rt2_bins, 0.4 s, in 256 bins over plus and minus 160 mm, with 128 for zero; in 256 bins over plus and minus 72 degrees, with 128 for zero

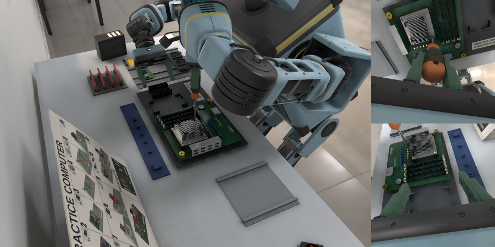R 397 -137 130, 0 82 -57, 100 1 0, 90. L 330 27 209, 0 -1 -100, -48 -88 1, 31. Base. Camera 659 735 732, -29 -69 -66, -92 40 -2

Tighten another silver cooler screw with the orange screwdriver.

0 128 128 128 128 128 128 46 130 128 127 128 129 84 255 128 128 128
